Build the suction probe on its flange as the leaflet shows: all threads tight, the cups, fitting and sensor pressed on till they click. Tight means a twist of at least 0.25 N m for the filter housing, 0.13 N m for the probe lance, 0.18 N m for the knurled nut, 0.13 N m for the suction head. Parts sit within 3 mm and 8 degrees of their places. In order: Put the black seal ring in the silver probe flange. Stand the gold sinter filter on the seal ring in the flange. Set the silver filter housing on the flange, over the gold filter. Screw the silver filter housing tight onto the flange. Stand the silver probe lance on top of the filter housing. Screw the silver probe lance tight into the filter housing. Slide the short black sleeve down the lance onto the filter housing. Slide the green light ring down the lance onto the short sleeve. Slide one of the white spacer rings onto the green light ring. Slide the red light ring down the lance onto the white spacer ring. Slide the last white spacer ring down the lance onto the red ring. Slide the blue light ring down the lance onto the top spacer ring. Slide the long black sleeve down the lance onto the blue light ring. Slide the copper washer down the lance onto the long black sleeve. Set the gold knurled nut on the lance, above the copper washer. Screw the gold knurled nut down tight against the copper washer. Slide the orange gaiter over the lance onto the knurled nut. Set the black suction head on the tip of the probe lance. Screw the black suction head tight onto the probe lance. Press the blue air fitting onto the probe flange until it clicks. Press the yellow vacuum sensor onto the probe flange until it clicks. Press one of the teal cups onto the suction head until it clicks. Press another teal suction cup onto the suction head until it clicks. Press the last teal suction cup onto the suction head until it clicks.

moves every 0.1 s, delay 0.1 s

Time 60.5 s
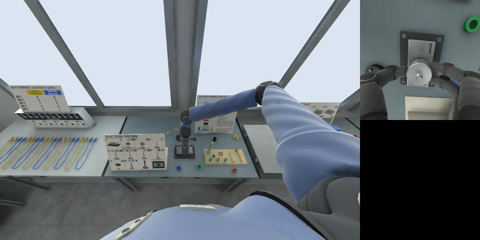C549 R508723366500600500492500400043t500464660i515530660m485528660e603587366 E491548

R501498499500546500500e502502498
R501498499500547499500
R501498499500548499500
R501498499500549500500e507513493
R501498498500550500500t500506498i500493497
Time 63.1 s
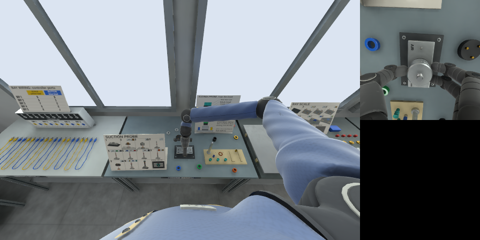C549 R508723367500600499501501600048t500462664i515533660m485532659e609603358 E491548

R499498499500452500500t500498501m500507507e498488506
R500498499501450500500t500501497i500503504
R500498500501450500500t500499498
R500499499500450500500t500501497e497487506
R499499499500451500500
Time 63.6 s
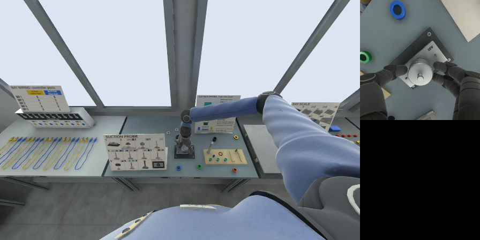C549 R508723366500600500424500565057t500459666i515539667m485539666e607598361 E491548

R499498499500451500500t500501499
R499499498500450500500e496488506
R499499499501452500500
R499498500501454500500
R500498499500455500500
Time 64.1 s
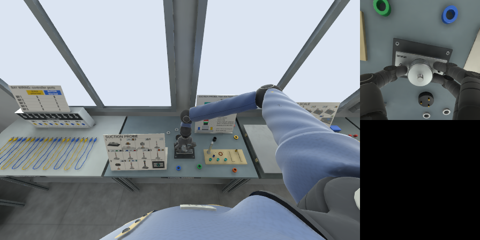C549 R508723366500600500402500481057t500460665i515539667m485539666e605591364 E491548

R500498499500454499500e499494502
R499499498500452500500
R499499499500451500500
R500499499501451500500e495486506
R500498499501450500500
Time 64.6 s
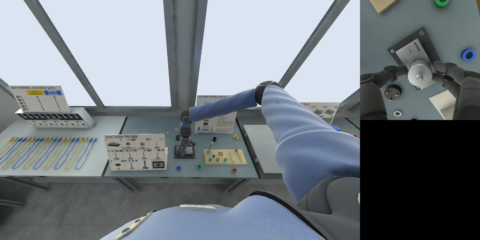C549 R508723366500600500451500413057t500460665i515539667m485539666e603587366 E491548

R499498499500450500500
R499498499500451500500e493484506
R499499499500450500500
R500499499501450500500
R500499498500451500500e492486505
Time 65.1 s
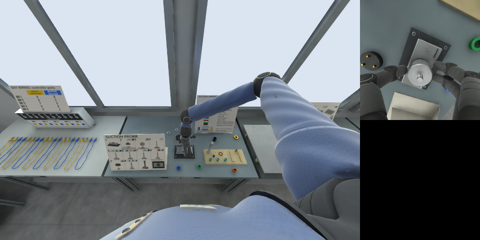C549 R508723366500600500539500408057t500460665i515539667m485539666e599578370 E491548

R499498499500450500500
R499498499500449500500
R499499499500449500500e490483506
R500499499500448500500
R499498499500449500500
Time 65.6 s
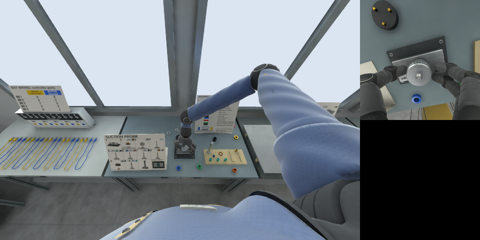C549 R508723366500600500597500475057t500460665i515539667m485539666e593570373 E491548

R500498498500448500500e488483505
R499498499501448500500
R500499499500448500500t500502498i500496494m500495494e484480506
R500499499500448500500t500505494i500495494
R499498499500449500500i500495495m500495495
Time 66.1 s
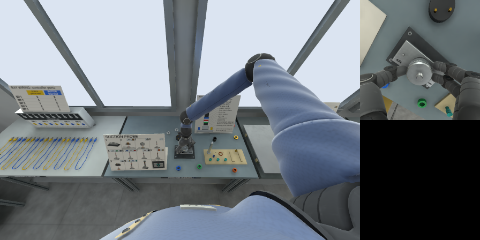C549 R508723366500600500576500565053t500461664i515537664m485536664e585560376 E491548

R499498499500464500500t500502497i500496498m500496498
R500498499500483500500t500497504i500496499m500496499e501502499
R500499499i500496499m500494499e512511497
R500499499500503500500i500499500m500495500e515512497
R500499499500520500500t500499501m500495500e514515496
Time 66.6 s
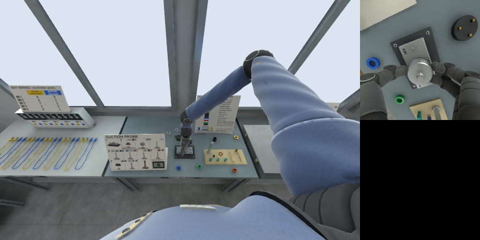C549 R508723366500600500542500591048t500461664i515532660m485530660e582557377 E491548

R498499499500539500500t500501500i500499500m500500501
R499499498500550500500t500506495i500497499m500498499
R499499498500552500500t500509494i500495498m500496498
R499499499500552500500t500510494i500494498m500494497
R499499499500552500500t500507497e512517494
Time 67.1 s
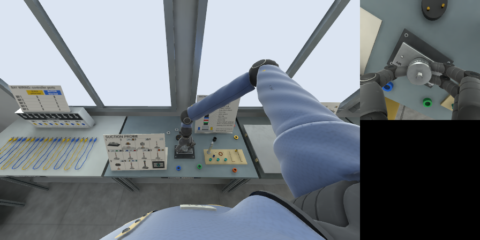C549 R508723366499600499593501538043t500464661i515530660m485528660e591566374 E491548

R499498500500552500500t500507496i500494498m500494498
R499498500500551500500
R499498500500552500500
R499498500500552500500t500507497
R500498501500552500500e510516493
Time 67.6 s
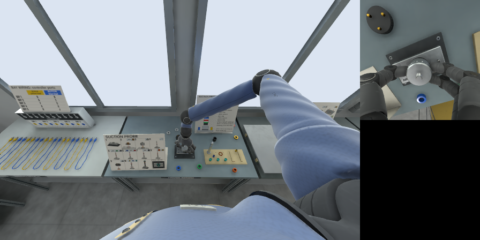C549 R508723366499600500585500447043t500464660i515529660m485528660e597575371 E491548

R500498501500552500500
R500498501500552500500
R500498500500551500500e509514493
R501498500500550500500
R501498500500550499500
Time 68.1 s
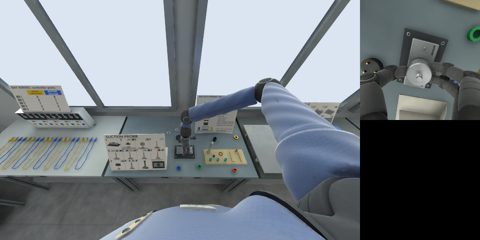C549 R508723366500600500507500400042t500464660i515529660m485528660e602584368 E491548

R501498500500550499500e507513494
R501498500501549500500
R501498499501548500500t500506498m500493496e505507496
R501498499500546500500e503505497
R501498499500546500500
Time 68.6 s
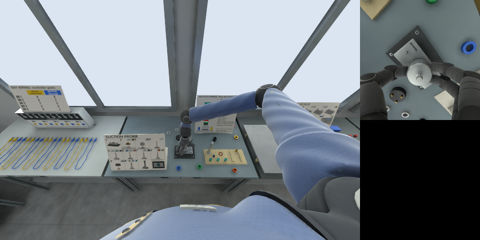C549 R508723366500600500427500432042t500464660i515529660m485529660e604590365 E491548

R501498499500548500500e506510494
R501498499500549500500
R501498499500549500500
R501498498500550500500e506512493
R500498498499549500500t500505499i500493497m500492497
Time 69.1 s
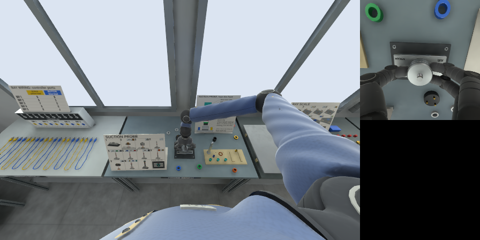C549 R508723366500600500401500513043t500465660i515530660m485529660e607596362 E491548

R500498498499550500500
R500498498500549500500e505512493
R500498498500549500500
R500498498500549500500
R500498498500549500500e504509494
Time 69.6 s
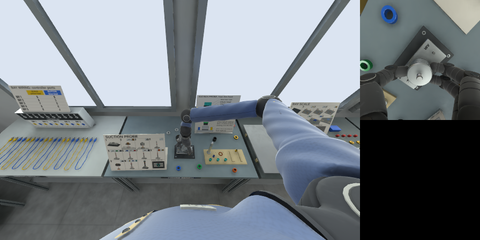C549 R508723366500600499450501586043t500465660i515530660m485529660e608602358 E491548

R499498498500546500500
R499498498500529500500
hold
hold
R499498498501500500500
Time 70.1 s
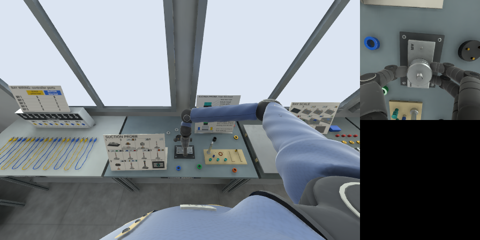C549 R508723366500600499501501600043t500464661i515530660m485529660e609606356 E491548

hold
hold
R499498498500501500500t500504498i500495497m500494497
R499498498500502500500t500501499i500498499m500498499
R499498498500503500500t500499501i500501500m500501500
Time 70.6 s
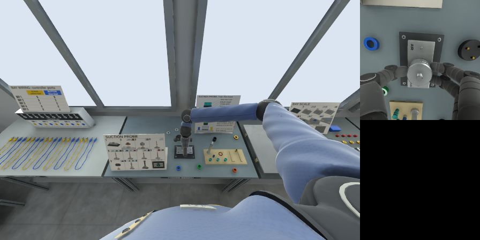C549 R508723367500600499502501600043t500464660i515530660m485529660e610606356 E491548

R499498498500500500500t500498504i500502500m500502500
R499498498500482500500t500498505i500504500m500503500
R499498499501462500500t500495508i500504502m500504500e498491505
R499499499501452500500t500498504i500508508m500509508
R498498499501450500500t500500499i500506507m500509508
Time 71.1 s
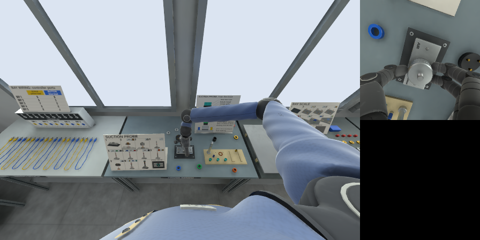C549 R508723367500600500469500595052t500460667i515534661m485533660e609604357 E491548

R499499498500450500500t500501497m500505506e497488506
R500498499500450500500t500499498i500500501m500500501
R500498500500451500500t500500498
R500499499500450500500m500499499e497488506
R499499499501450500500t500500499
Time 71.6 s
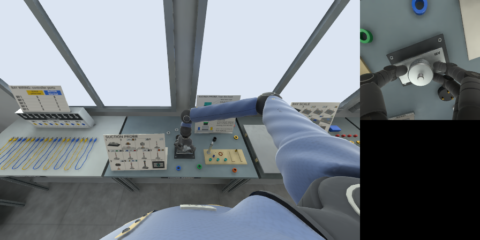C549 R508723366500600500406500534057t500460665i515539667m485539667e607599360 E491548

R499499499501450500500t500499501
R499498499500450500500e495485507
R499498499500450500500
R499498499501450500500
R500499498500450500500
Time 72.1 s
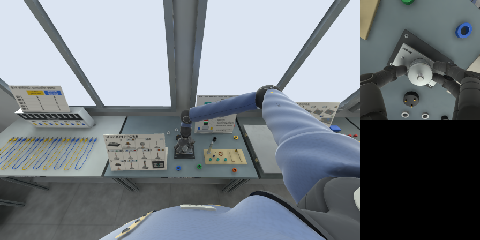C549 R508723366500600500416500446057t500459665i515539667m485539667e605591364 E491548

R500498499500450499500e495487506
R499499499501450500500e493484507
R499499499501450500500
R499498499500450500500
R500498499500451500500
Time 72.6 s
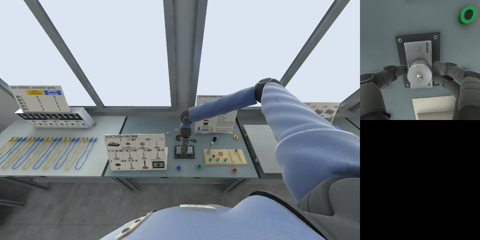C549 R508723366500600501492501400057t500459665i515539667m485539667e602584367 E491548

R500499499500451500500e493484506
R500499498500450500500
R498498499500450500500
R499498499500450500500e491484506
R500498499501449500500
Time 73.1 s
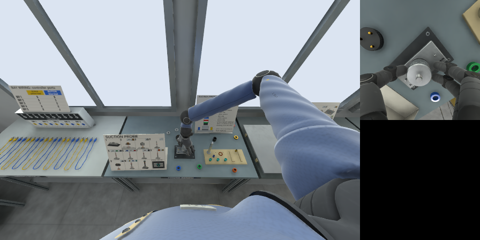C549 R508723366500600500580500440057t500459665i515539667m485539667e596574372 E491548

R500498499501449500500
R501499502501448500500e488482506
R501499510501446500500i500497499
R501499518501445501500
R500501503499446500500
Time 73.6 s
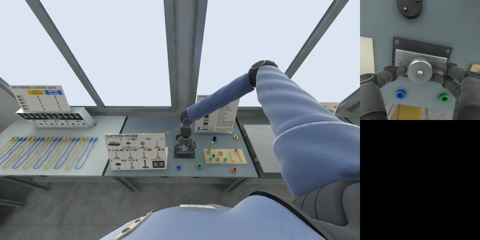C549 R508723367500600500598500519057t500459666i515539667m485539667e590567376 E491548

R500498498500446500500t500504495i500495494m500496494e485482505
R499497496500446500500t500505493
R499497496500453500500t500503497i500495495m500496495
R500498498500471500500t500498503i500496498m500496498
Ri500496499m500495500e506503499
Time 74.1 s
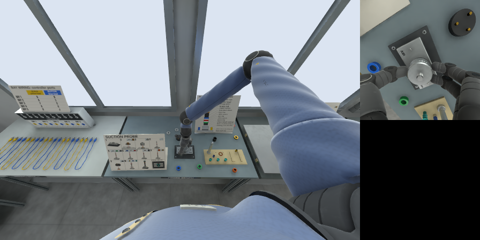C549 R508723366500600500546500589048t500463661i515534661m485533660e582558377 E491548

Ri500499500m500495500e512511497
R500500500500508500500m500495500e515515496
R498499499500527500500m500499500
R498498499500544500500t500506495i500497499m500498499
R499499498500551500500t500510494i500494498m500496498
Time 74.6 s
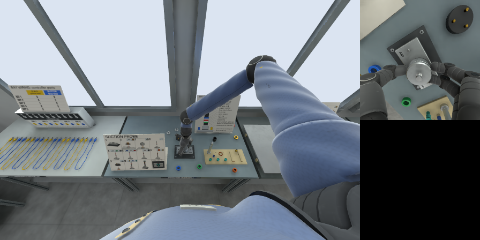C549 R508723366500600499564501577048t500460665i515532660m485529660e587562375 E491548

R499499498500552500500t500513493i500492497m500492497
R499499498500552500500e513516494
R499498499500552500500t500510495i500493498m500491497
R499498499500551500500
R499498499500551500500
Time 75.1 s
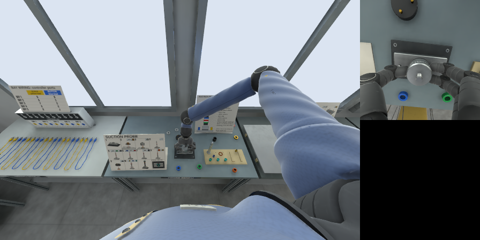C549 R508724366499600499600501493043t500464661i515529659m485528660e594572372 E491548

R499498500500552499500
R499498500500552500500e511516493
R499498500500550500500
R500498500500549500500
R500498500500550500500e509514493
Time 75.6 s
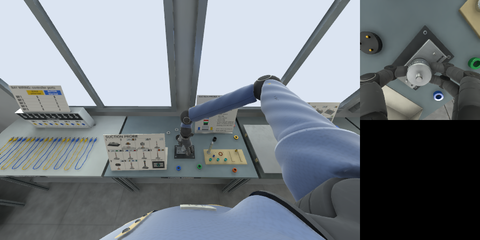C549 R508724366500600500554500416043t500464661i515529660m485529660e600581369 E491548

R500498500501550500500
R500498500500550500500
R500498500500550500500
R501498500500550500500e506512494
R501498500500549500500
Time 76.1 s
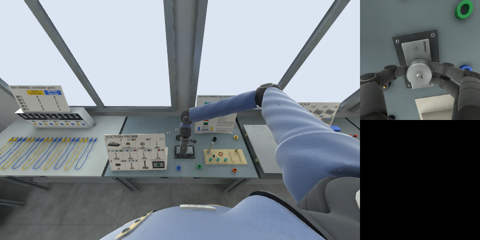C549 R508724366500600500467500406043t500464661i515530660m485529660e604589365 E491548

R501498499500549500500
R501498499500550499500
R501498499500550499500e503508496
R501498499500546500500e503501498
R501498498500542500500t500509497i500492497m500491496
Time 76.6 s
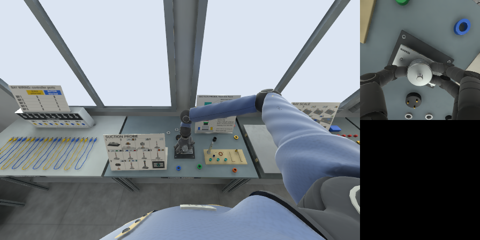C549 R508724366500600500405500468043t500464661i515530660m485529660e606595362 E491548

R501498498500540500500
R501498498500540500500e504508495
R500498498500540499500
R500498498500538499500
R500498498500524500500
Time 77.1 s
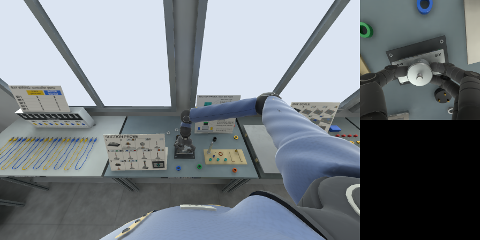C549 R508724366501600500408501540043t500464661i515530660m485529660e607599360 E491548

hold
R500498498500501500500
hold
R500498498500502500500
R500498498500513500500
